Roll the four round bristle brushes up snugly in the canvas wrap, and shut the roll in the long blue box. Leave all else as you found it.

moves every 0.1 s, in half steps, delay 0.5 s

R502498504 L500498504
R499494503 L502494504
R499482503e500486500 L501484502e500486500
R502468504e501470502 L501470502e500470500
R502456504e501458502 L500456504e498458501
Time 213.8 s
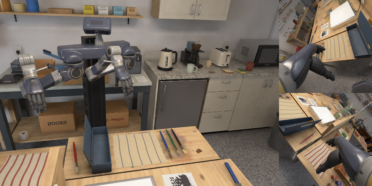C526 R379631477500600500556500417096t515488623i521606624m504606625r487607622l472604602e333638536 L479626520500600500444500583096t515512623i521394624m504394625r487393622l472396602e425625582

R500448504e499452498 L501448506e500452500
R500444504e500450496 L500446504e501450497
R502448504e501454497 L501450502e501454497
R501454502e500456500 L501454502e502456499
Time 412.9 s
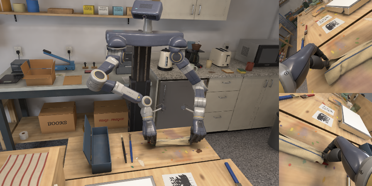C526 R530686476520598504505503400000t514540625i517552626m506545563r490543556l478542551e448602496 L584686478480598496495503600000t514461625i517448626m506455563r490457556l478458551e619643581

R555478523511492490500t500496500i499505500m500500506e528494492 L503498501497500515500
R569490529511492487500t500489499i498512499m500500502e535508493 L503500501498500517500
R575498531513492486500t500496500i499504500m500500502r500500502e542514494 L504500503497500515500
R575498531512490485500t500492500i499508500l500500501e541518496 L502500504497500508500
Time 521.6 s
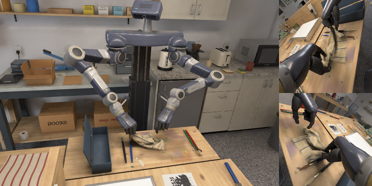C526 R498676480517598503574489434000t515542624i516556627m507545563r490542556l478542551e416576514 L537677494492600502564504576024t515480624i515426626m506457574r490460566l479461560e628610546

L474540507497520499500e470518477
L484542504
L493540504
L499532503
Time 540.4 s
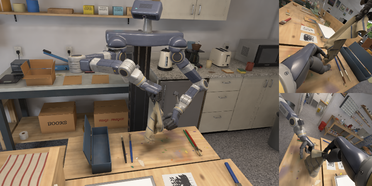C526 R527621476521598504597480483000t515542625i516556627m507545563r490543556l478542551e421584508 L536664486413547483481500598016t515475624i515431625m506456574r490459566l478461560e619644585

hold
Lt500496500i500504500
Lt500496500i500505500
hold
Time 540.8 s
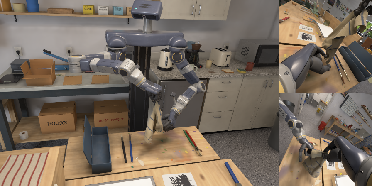C526 R527621476521598504597480483000t515542625i516556627m507545563r490543556l478542551e421584508 L533665485413547483481500598016t515475624i515431625m506456574r490459566l478461560e616646585

Lt500497500i500505500
Lt499496500i500505500
Li500505500
Lt500496500i501505500
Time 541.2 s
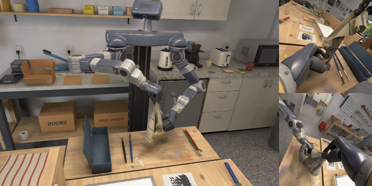C526 R527621476521598504597480483000t515542625i516556627m507545563r490543556l478542551e421584508 L533665485413547483481500598011t515471624i516435625m506456574r490459566l478461560e617646585

Lt500496500i500505500
Lt500496500i500505500
Lt500496500i501505499
Lt500496500i501506498
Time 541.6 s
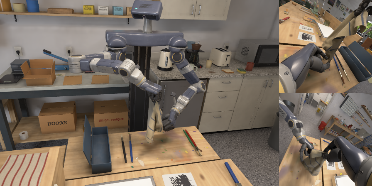C526 R527621476521598504597480483000t515542625i516556627m507545563r490543556l478542551e421584508 L533665485413547483481500598004t515467624i516440626m506456574r490459566l478461560e617646585

Lt500495500i501506498
Lt500494500i500504499
Lt500493499
Lt501494498l501500499
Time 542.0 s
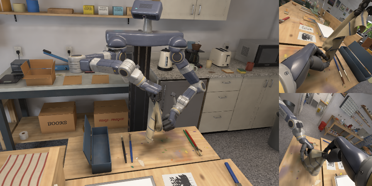C526 R527621476521598504597480483000t515542625i516556627m507545563r490543556l478542551e421584508 L533665485413547483481500598000t515463624i516446626m506456574r490459566l478461560e617646585

Lt501490497i501510497m500500499r500500499l501500498
Lt502486495i503514495m500500497r500500497l501500497
Lt502485495
Li502514495m500500497r500500497l501500497
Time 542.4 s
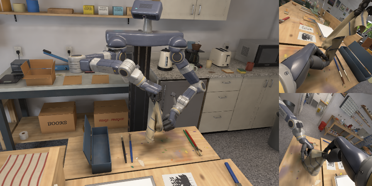C526 R527621476521598504597480483000t515542625i516556627m507545563r490543556l478542551e421584508 L533665485413547483481500598000t515461625i516447626m506456574r490459566l478461560e617646585

Lm500500497r500500497
Lm500500497l501499498
Lt502485495m500500497r500500497l500500498
Lm500500497l500500498
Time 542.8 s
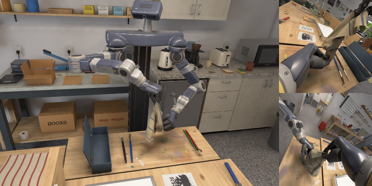C526 R527621476521598504597480483000t515542625i516556627m507545563r490543556l478542551e421584508 L533665485413547483481500598000t515460625i517448626m506456572r490459564l479461558e617646585

Lm500500497r500499497l500500498
Lm500500497r500499497l500499498
Lm500500497
Lm500499498r500499498l500499499
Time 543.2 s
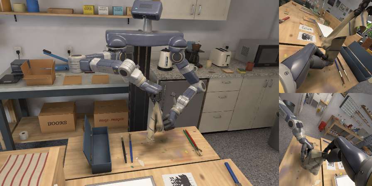C526 R527621476521598504597480483000t515542625i516556627m507545563r490543556l478542551e421584508 L533665485413547483481500598000t514461625i517448626m506456568r490459561l479461555e617646585

Ll500499499
Lm500499499r500499499
R496500502 L511492503r499499499l500499499
R494500501 L528484506
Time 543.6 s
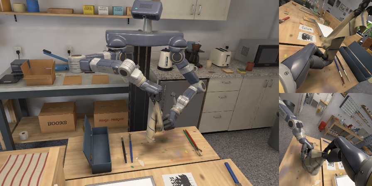C526 R527621476521598504597480483000t515542625i516556627m507545563r490543556l478542551e421584508 L533665485413547483481500598000t514461625i517448626m506456565r490459557l479460552e617646585

R492498502 L540480508
R492498502 L541480510
R491498500 L540476508500502496500
R491500500 L542472507502502490500e539454497
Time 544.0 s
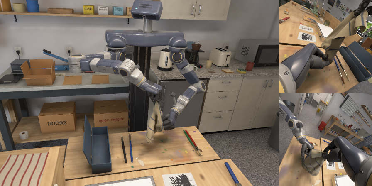C526 R527621476521598504597480484000t515542625i516556627m507545563r490543556l478542551e421584508 L534665485413547483481500598000t514461625i517448626m506455563r490458556l478459551e617646585

R491500500 L542464507503500485500e531462499
R492500502 L541460505504500478500e525466496
R494498501 L540454504506500472500e527462486
R496498502 L540452504506500468500e530452475
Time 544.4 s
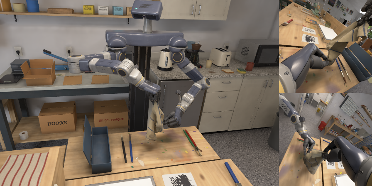C526 R526621476521598504597480483000t515542625i516556627m507545563r490543556l478542551e420584509 L542661487414548483481500598000t514461625i517448626m506455563r490457556l478458551e624639586

L538450503506500465500e531444465
L535448502507500467500e533432460
L532446501507500467500e530422455
L530444500506500465500e524416451
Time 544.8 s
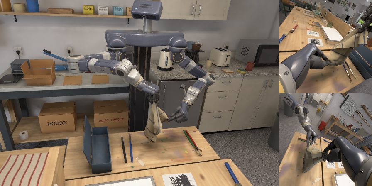C526 R524621475521598504597480484000t515542625i516556627m507545563r490543556l478542551e419585510 L553652488423562485481500598000t514461625i517448626m506455563r490457556l478458551e633628585

L524440499506500465500e518412448
L517438498506502465500
L513438495506500465500
L512438496507500467500
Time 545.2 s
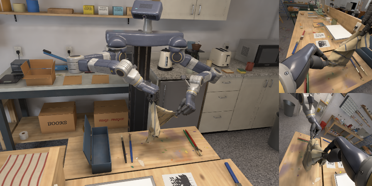C526 R524621475521598504597480483000t515542625i516556627m507545563r490543556l478542551e419585510 L562642488441580489481500598000t514461625i517448626m506455563r490457556l478458551e640614577

L508456498504500478500
L503480501502500490500
hold
hold
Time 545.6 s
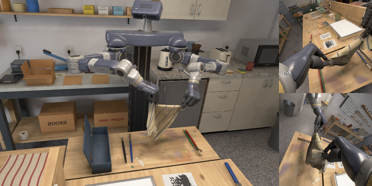C526 R524621475521598504597480484000t515542625i516556627m507545563r490543556l478542551e419585510 L567631487462592493481500598000t514461625i517449626m506455563r490457556l478458551e642599569

hold
hold
hold
hold
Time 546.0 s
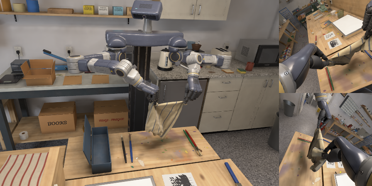C526 R524621475521598504597480483000t515542625i516556627m507545563r490543556l478542551e419585510 L569623487475597495481500598000t514461625i517449626m506455563r490457556l478458551e640587561

hold
hold
hold
hold
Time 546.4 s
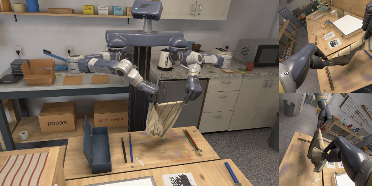C526 R524621475521598504597480484000t515542625i516556627m507545563r490543556l478542551e419585510 L569624487475597495481500598000t514461625i517449626m506455563r490457556l478458551e641587561

hold
hold
hold
hold
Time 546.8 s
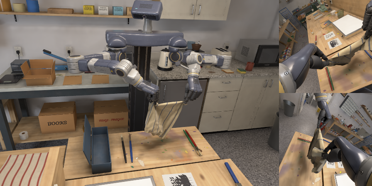C526 R524621475521598504597480483000t515542625i516556627m507545563r490543556l478542551e419585510 L569624487475597495481500598000t514461625i517449626m506455563r490457556l478458551e641587561

hold
hold
hold
hold
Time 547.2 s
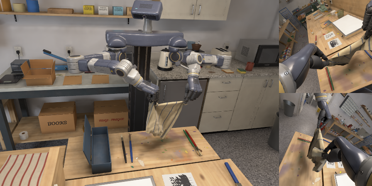C526 R524621475521598504597480483000t515542625i516556627m507545563r490543556l478542551e419585510 L569624487475597495481500598000t514461625i517449626m506455563r490457556l478458551e641587561

R493506526 L496502518e504496507
R487512548 L492506536e506494515
R483514559 L488506547
R483514559 L488504547
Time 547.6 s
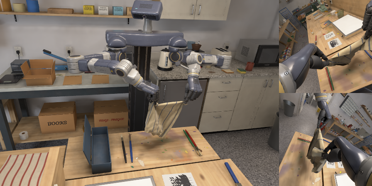C526 R524621475521598504597480483000t515542625i516556627m507545563r490543556l478542551e419585510 L569624487475597495481500598000t514461625i517449626m506455563r490457556l478458551e641587561

R484514556 L488504542
R486516555 L489506540
R485516553e477500526 L490508541
R483518554e478498527 L491510543
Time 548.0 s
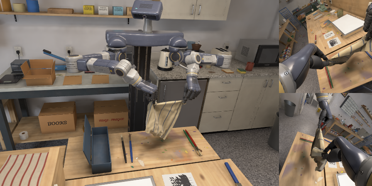C526 R522623483521598503597480483000t515542625i516556627m507545563r490543556l478542551e414585514 L567625493475597495481500598000t514461625i517449626m506455563r490457556l478458551e642586564

R484524551e480500526 L490516541
R488534547 L490526537
R490544532 L492538524
R493552517 L497550511e502526508
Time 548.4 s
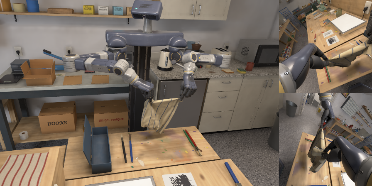C526 R519626493521598503597480483000t515542625i516556627m507545563r490543556l478542551e410586519 L565626500475597495481500598000t514461625i517449626m506455563r490457556l478458551e642587566

R497556504 L500556500e502528508
R499558494501500502500 L503558492e497532504
R501558481 L504560482
R504558473 L506560472
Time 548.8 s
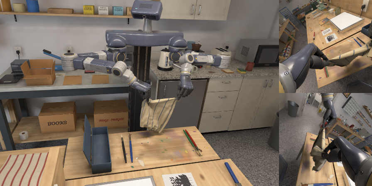C526 R516633503521598503597480483000t515542624i516556627m507545563r490543556l478542551e406587525 L563631508475597495481500598000t514461625i517449626m506455563r490457556l478458551e643589569

R505554463e517536484 L509556461
R507552453e521532480 L511554451
R508550446e526538480 L511552444
R510548445e528540481 L512550442
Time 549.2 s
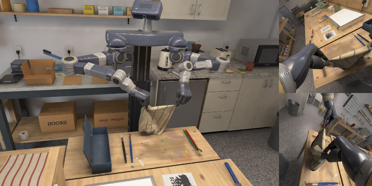C526 R515645503520598504597481483000t515542624i516556627m507545563r490543556l478542551e405593526 L564643507474597495481500598000t514461625i517449626m506455563r490457556l478458551e643596571

R510548445e529540482 L513548443
R508548446e531538481 L511548444
R508544446e532536483 L511546444
R508540446e534532482 L511544444
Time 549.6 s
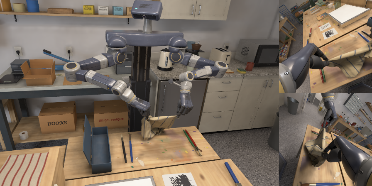C526 R517658494520598504597481483000t515542624i516556627m507545563r490543556l478542551e409601522 L565656498474597496481500598000t514461625i517449626m506455563r490457556l478458551e641603569

R509538448e535528481 L512540446
R508536451e536528483 L511536449
R507532453e536524483 L510530450
R507528453e536520483 L511528451
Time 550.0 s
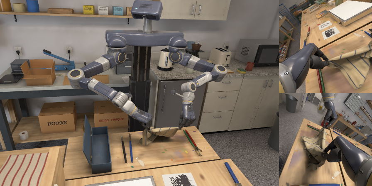C526 R519668481520598504597481483000t515542624i516556627m507545563r490543556l478542551e415610518 L568667485475597496481499598000t514461625i517449626m506455563r490457556l478458551e638608563

R507526453e540518481 L511528451
R507526453e543516482 L511528451
R507526453e544514481 L512526453
R507524458e543512482 L509524457
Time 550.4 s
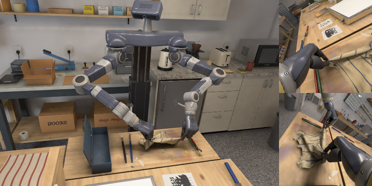C526 R521677470520598505597481483000t515542624i516556627m507545563r490543556l478542551e423616515 L570676473475597496482499598000t514461625i517449626m506455563r490457556l478458551e634611557

R503514476 L506512472
hold
R499498503
hold
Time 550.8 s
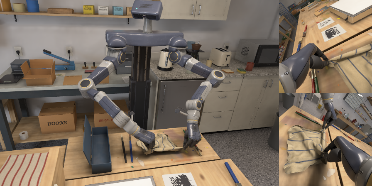C526 R523683459520598504597481484000t515542624i516556627m507545563r490543556l478542551e431620511 L572683462475597496482500598000t514461625i517449626m506455563r490457556l478458551e630613550

L501498502
hold
hold
R498502496
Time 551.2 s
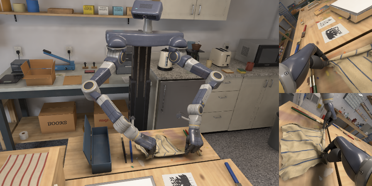C526 R524686454520598504597481483000t515542624i516556627m507545563r490543556l478542551e437622509 L573686457475597495481500598000t514461625i517449626m506455563r490457556l478458551e627614547

R495504491t501511496
R497504495t501506497i502488496m500500503r500500502l500499501
Rt500496499i500500498m500499506r500499504l501499502
Rt500489500i499510500m500499510r500499506l501498507
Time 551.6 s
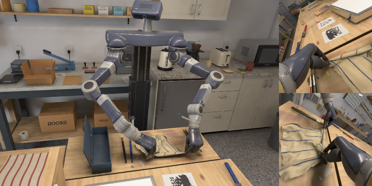C526 R524686454520598504597481483000t515542624i516556627m507545563r490543556l478542551e437622509 L573686457475597495481500598000t514461625i517449626m506455563r490457556l478458551e627614547

Rt500488500i499509498m500499508r500499504
Rt500490500i499508499m500498504l500499505
Rt500496500m499500502r500500502l500499503
Ri500501500
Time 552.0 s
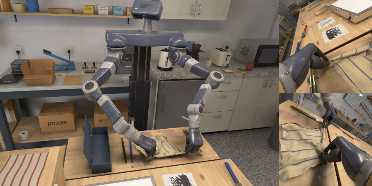C526 R523687453520598504597481483000t515540624i516556626m507544565r490542558l478541552e438623508 L573686457475597495481500598000t514461625i517449626m506455563r490457556l478458551e627614547

R501494502i500500501r500500502
R498478501r500500502
R495462503
R490454507501508502500r500499501
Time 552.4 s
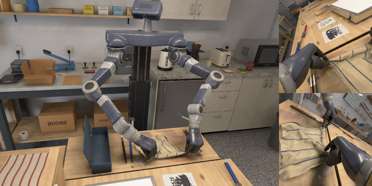C526 R523687453520598504597481483009t515529624i515564625m507543573r490541562l479539558e438623508 L573686457475597495481500598000t514461625i517449626m506455563r490457556l478458551e627614547

R490458515501518506500r500499501e466462500
R488468520502526508500e463454499
R489476522502530508500e467450497
R490482523502530508500e472444494
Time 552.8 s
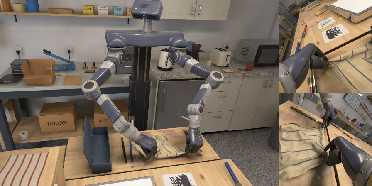C526 R523684453520598504597481483010t515529624i515565626m506543574r490541565l479539560e437622508 L573686457475597495481500598000t514461625i517449626m506455563r490457556l478458551e627614547

R490482523503530510500
R488482524505532509500
R490484523504530507500
R495490516502518504500
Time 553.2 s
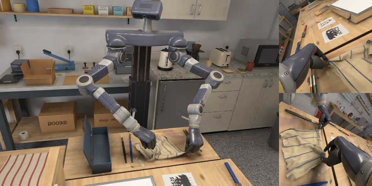C526 R520676456515599502593486466010t515529624i515565626m506543574r490540566l479539560e428611508 L573686457475597495481500598000t514461625i517449626m506455563r490457556l478458551e627614547

hold
R499500503
hold
L499500503
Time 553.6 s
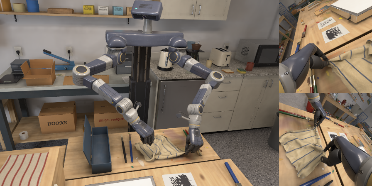C526 R518673460510600501585492448010t515529624i515565626m506543574r490540566l479539560e425599507 L573686457475597495481500598000t514461625i517449626m506455563r490457556l478458551e627614547

L501504502
L503508501
L503510501
L502510499
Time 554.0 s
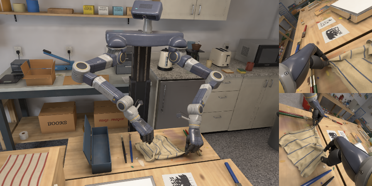C526 R517672461509600501582493444010t515529624i515565626m506543574r490540566l479539560e425594506 L573686457475597495481500598000t514461625i517449626m506455563r490457556l478458551e627614547

L501506497t502489496i501508497m500501503r500501502l500501501
L500500496t502495498i501502499m500502507r500502506l501502505
L501496493t501507499i498487501m500501507r501503507l501502508
L503490489t501510499i498487499m500501508r500501507
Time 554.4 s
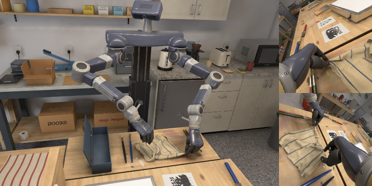C526 R517672461509600501582493444010t515529624i515565626m506543574r490540566l479539560e425594506 L574688457475597495481500598000t514461625i517449626m506455563r490457556l478458551e627615547

L504470495t501512499i498486499m500500506e504476491
L501452506499504498500t500502500i500499499m500501503r500499503l500500502e512466496
L490456523498518496500t500502500i500499500m500500502r500500502e518464504
L478470539496532493500
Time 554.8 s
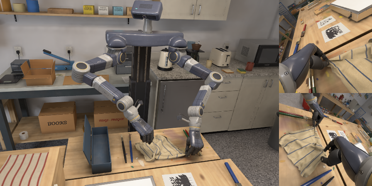C526 R517672461509600501582493444010t515529624i515565626m506543574r490540566l479539560e425594506 L574689456475597495481500598000t514461625i517447626m506456567r490459559l478460554e626615546

L470484545497538490500
L469492548497540490500i500499500
L467494549497540490500
L467494549497540490500t500501500i500499500e507462496
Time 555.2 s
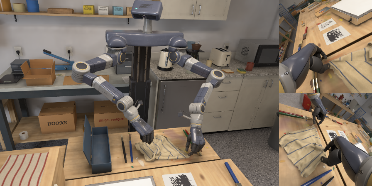C526 R517672461509600501582493444010t515529624i515565626m506543574r490540566l479539560e425594506 L574682455475597495484501599009t515470624i515436625m506457574r490460565l479461559e627611545

L467494549497542490500
L467494549497542490500
L467494549498540492500
L467494549498540492500t500501500
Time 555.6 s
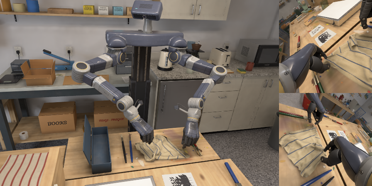C526 R517672461509600501582493444010t515529624i515565626m506543574r490540566l479539560e425594506 L568679465482598499513503599010t515471624i515435625m506457575r490460566l478461560e631605547

L465494550497540490500e495464487
L465494550495540491500i499499500e492466484
L465494550495540491500
L469496548497538490500i500499500
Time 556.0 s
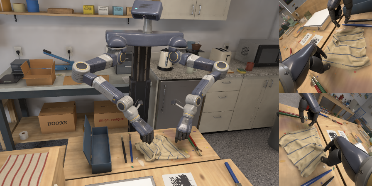C526 R517672461509600501582493444010t515529624i515565626m506543574r490540566l479539560e425594506 L561678476489599501543504590011t515472624i515435625m506457575r490460566l478461560e632597547

L480496531499524494500
hold
hold
L501500502
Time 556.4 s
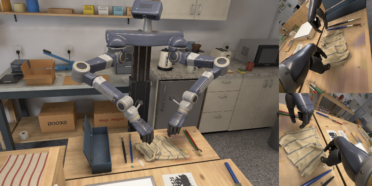C526 R517672461509600501582493444010t515529624i515565626m506543574r490540566l479539560e425594506 L554676487497600500571502570012t515472624i515434625m507457575r490460566l478461560e631588544

L498502505500498500500
Re502502499 L485512515500488500500e502532504
L472520524501478502500e506572515
L465524528499472503500t500501500
